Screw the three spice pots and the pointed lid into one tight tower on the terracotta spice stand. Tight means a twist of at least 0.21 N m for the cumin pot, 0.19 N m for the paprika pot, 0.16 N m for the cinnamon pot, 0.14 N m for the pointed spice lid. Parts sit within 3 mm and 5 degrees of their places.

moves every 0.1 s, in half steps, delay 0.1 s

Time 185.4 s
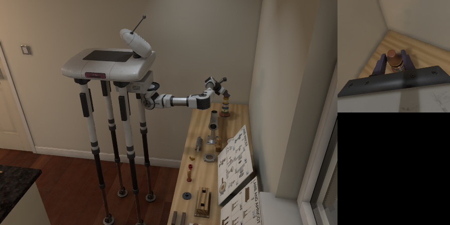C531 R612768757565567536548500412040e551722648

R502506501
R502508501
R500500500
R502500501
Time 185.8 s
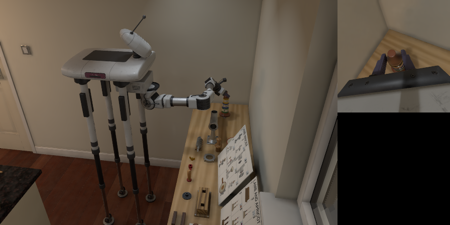C531 R612768757565567536548500412040e551722647

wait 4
R502500501500500500516
hold
hold
hold
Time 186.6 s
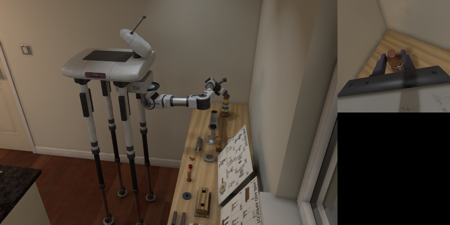C531 R612768757565567536548500412040e551722647

hold
hold
hold
hold
R500502500494500510500
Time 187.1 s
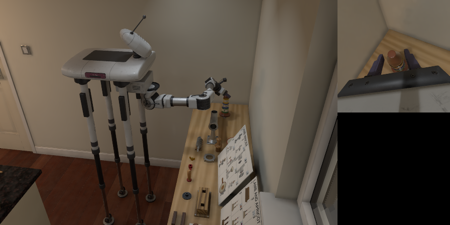C531 R612768757565567536548500412056e551722648

R500504500487500523500
R498502499482500534500
R496504499477500540500
R496504499476500544500
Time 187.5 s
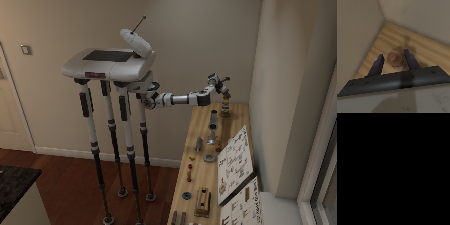C531 R612769757548584526548500412056e553717655

R496504499475498546500
R496504499473496545500
R496504499472488543500
R496504500473458530500
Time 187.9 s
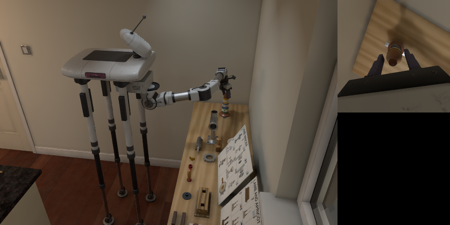C531 R611769756517598509552499415056e555716672

R496504499479426515500
R499502497485406505500
R501500498489398500500
R500500500493396497500
